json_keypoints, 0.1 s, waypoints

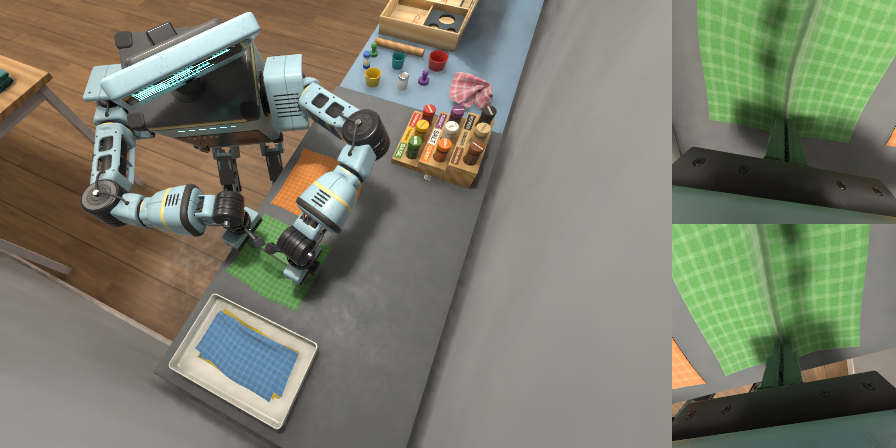R 462 90 28, 0 0 -100, 82 -57 0, 2. L 573 253 27, -1 0 -100, -82 57 0, 2. Base. Camera 876 347 927, -45 0 -89, 9 100 -4
{"right": {"points": [461.7, 89.6, 148.0, 452.3, 95.9, 28.0, 470.7, 83.2, 27.9]}, "left": {"points": [574.0, 253.4, 146.8, 564.2, 259.7, 26.8, 582.5, 247.1, 26.7]}, "base": [0.0, 0.0, 0.000]}

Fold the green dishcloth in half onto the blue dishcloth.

{"right": {"points": [460.9, 90.7, 178.5, 451.4, 96.6, 58.5, 471.0, 83.4, 58.6]}, "left": {"points": [573.5, 253.6, 179.0, 564.1, 259.5, 58.9, 583.2, 246.8, 59.0]}, "base": [0.0, -0.1, 0.000]}
